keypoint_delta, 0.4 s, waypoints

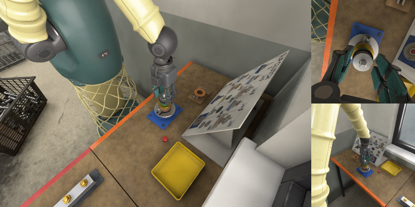R 4 450 393, 0 100 0, 74 0 -68, 50. Base. Camera 588, -6 79 61, 100 7 0

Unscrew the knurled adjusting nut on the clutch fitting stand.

R499502501531500472472499526 B500500500
